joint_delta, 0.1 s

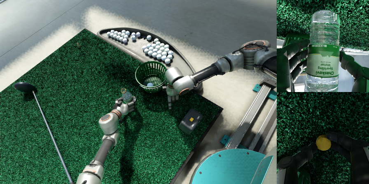R joints 50 50 -78 111 59 -82 -73, 516 -285 84, 0 0 -100, -69 72 0, 24, tips 0 -19 144, 23 16 145, 0 22 146, -23 83 143. L joints 75 13 -121 64 13 12 -21, 700 -80 150, 30 -77 -56, 93 36 0, 53, tips 0 38 144, 23 -32 146, 0 -33 146, -23 -31 146. Torso joints 28. Base. Camera 338 59 873, 42 -26 -87, -75 -64 -17

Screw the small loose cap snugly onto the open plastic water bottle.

R513503490506506499507485t500511496i500496499m500487497r500496502 L499501502500499500498485t500466489i500521495m500520495r500520495 B500500500
